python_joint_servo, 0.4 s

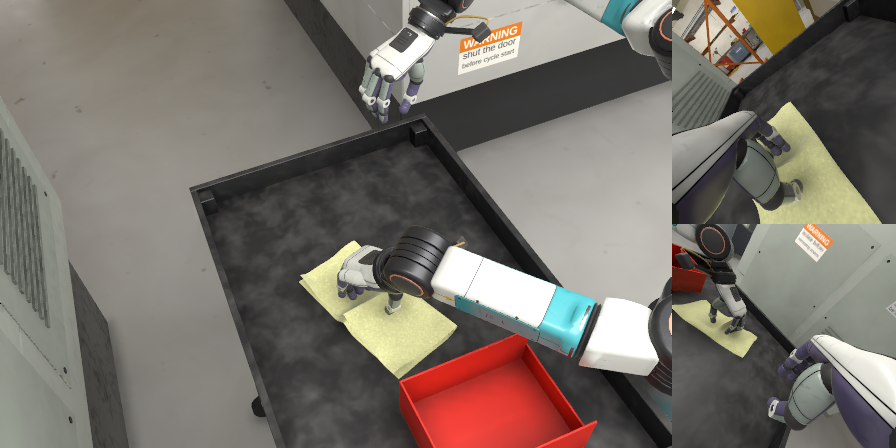R joints 61 88 -38 120 83 -60 20, 498 -350 1016, 17 5 -98, 95 25 18, 34, tips 15 23 122, 21 72 123, 4 72 123, -13 73 120, -28 74 108. L joints 88 8 -83 61 93 -56 -23, 636 -118 858, 1 0 -100, -32 95 0, 42, tips 14 -16 122, 21 -71 123, 4 -76 123, -13 -73 120, -28 -80 107. Torso joints 304. Camera 853 439 1698, -19 -64 -74, -93 36 -8
right.servo_j([1.072, 1.537, -0.660, 2.098, 1.441, -1.046, 0.351])
right.gripper.move(0.034)
right.move_thumb(0.015, 0.023, 0.122)
right.move_index(0.021, 0.072, 0.123)
right.move_middle(0.004, 0.072, 0.123)
right.move_ring(-0.013, 0.073, 0.120)
right.move_little(-0.028, 0.074, 0.108)
left.servo_j([1.542, 0.148, -1.447, 1.067, 1.625, -0.981, -0.408])
left.gripper.move(0.042)
left.move_thumb(0.014, -0.016, 0.122)
left.move_index(0.021, -0.071, 0.123)
left.move_middle(0.004, -0.076, 0.123)
left.move_ring(-0.013, -0.073, 0.120)
left.move_little(-0.028, -0.080, 0.107)
torso.move(0.304)

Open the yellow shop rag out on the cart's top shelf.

right.servo_j([1.074, 1.531, -0.659, 2.096, 1.439, -1.050, 0.349])
right.gripper.move(0.035)
right.move_thumb(0.015, 0.022, 0.122)
right.move_index(0.021, 0.072, 0.122)
right.move_ring(-0.013, 0.072, 0.120)
right.move_little(-0.028, 0.074, 0.107)
left.servo_j([1.537, 0.147, -1.449, 1.063, 1.624, -0.980, -0.409])
left.gripper.move(0.029)
left.move_thumb(0.015, -0.022, 0.122)
left.move_index(0.021, -0.063, 0.123)
left.move_middle(0.004, -0.069, 0.123)
left.move_ring(-0.013, -0.065, 0.120)
left.move_little(-0.027, -0.071, 0.107)
